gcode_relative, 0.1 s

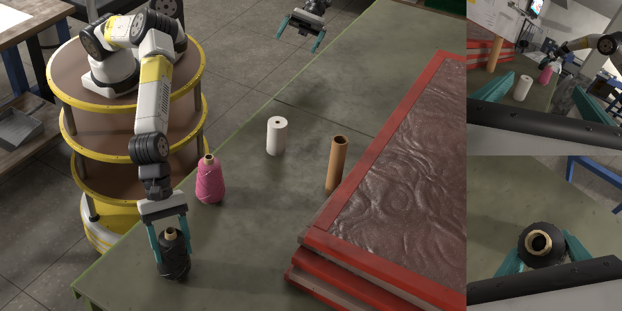R 726 -616 81, 45 -31 -84, -57 -82 0, 64. L 600 185 235, 21 -97 -7, -95 -22 23, 110. Camera 1331 -1234 1158, -42 61 -67, 82 57 0

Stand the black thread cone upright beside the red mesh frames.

T1 G91 G1 X1.8 Y4.0 Z14.1 A0.1 B0.1 C0.2 S58.9
